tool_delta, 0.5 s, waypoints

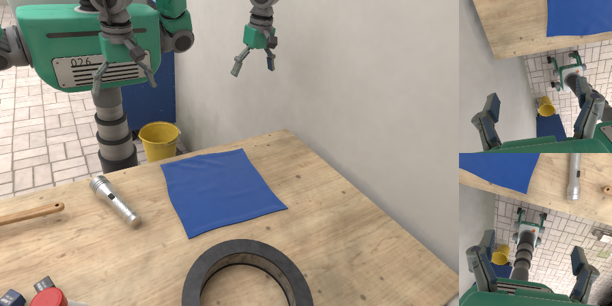R -226 335 639, 0 100 0, -85 0 -52, 116. L 105 330 815, 0 100 0, -85 0 -52, 116. Base. Camera 1450, 6 62 78, 100 -10 0

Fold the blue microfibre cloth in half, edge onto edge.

R499504500500500500500 L500504498500500500500 B528511500
